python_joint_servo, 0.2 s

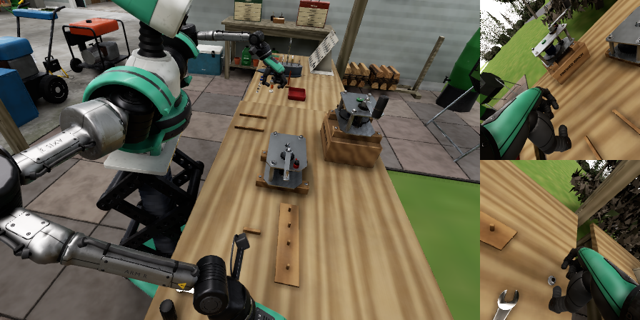R joints 75 114 -93 113 70 -32 30, 360 -552 880, 0 0 -100, 95 -30 0, 23, tips 16 20 107, 17 73 108, 6 43 74, -10 40 66, -21 39 60. L joints 78 97 -65 118 94 -57 1, 445 375 1024, 0 0 -100, -94 34 0, 21, tips 17 -22 107, 17 -72 108, 6 -44 74, -10 -40 66, -22 -39 59. Torso joints 256. Base. Camera 284 -702 1447, 2 78 -62, 100 1 5
right.servo_j([1.314, 1.988, -1.617, 1.973, 1.226, -0.562, 0.519])
right.gripper.move(0.023)
right.move_thumb(0.016, 0.020, 0.107)
right.move_index(0.017, 0.073, 0.108)
right.move_middle(0.006, 0.043, 0.074)
right.move_ring(-0.010, 0.040, 0.066)
right.move_little(-0.021, 0.039, 0.060)
left.servo_j([1.354, 1.701, -1.135, 2.054, 1.647, -0.999, 0.017])
left.gripper.move(0.021)
left.move_thumb(0.017, -0.022, 0.107)
left.move_index(0.017, -0.072, 0.108)
left.move_middle(0.006, -0.044, 0.074)
left.move_ring(-0.010, -0.040, 0.066)
left.move_little(-0.022, -0.039, 0.059)
torso.move(0.256)
base.move(0.000, 0.000, 0.000)

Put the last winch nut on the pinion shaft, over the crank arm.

right.servo_j([1.303, 1.966, -1.648, 1.955, 1.182, -0.526, 0.556])
right.gripper.move(0.019)
right.move_thumb(0.016, 0.023, 0.106)
right.move_index(0.017, 0.069, 0.108)
right.move_middle(0.006, 0.044, 0.074)
right.move_ring(-0.010, 0.040, 0.065)
left.servo_j([1.353, 1.700, -1.135, 2.052, 1.647, -0.998, 0.017])
left.move_index(0.016, -0.072, 0.108)
left.move_little(-0.021, -0.039, 0.059)
base.move(0.000, 0.000, 0.001)
